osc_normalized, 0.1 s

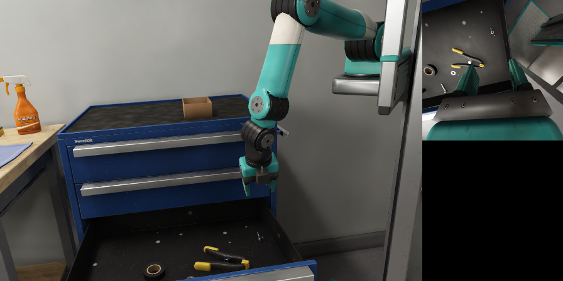R 410 258 239, 16 -32 -94, -74 -66 10, 60. Camera 25 980 639, 58 -76 -30, -81 -59 -5

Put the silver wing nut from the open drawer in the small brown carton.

[0.009, -0.014, -0.032, 0.000, 0.000, 0.000, -0.28]
